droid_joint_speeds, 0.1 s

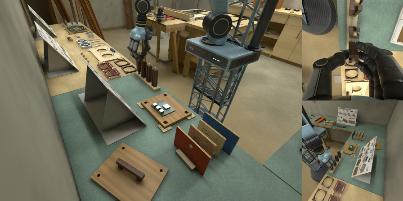R joints 27 16 4 134 2 27 -27, 496 -177 146, 8 0 -100, 100 4 8, 20, tips 0 -21 175, 30 15 177, 0 23 179, -30 15 177. Torso joints 546. Base. Camera 949 692 554, -42 -67 -62, -85 52 2

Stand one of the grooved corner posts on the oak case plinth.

[0.00, -0.10, 0.00, -0.04, 0.01, 0.14, 0.00, 0.96, 0.000, 0.000, 0.000, 0.000, 0.000, 0.000, 0.000, 0.000, 0.000, 0.000, 0.000, 0.000, 0.000, 0.000, 0.000, 0.00]
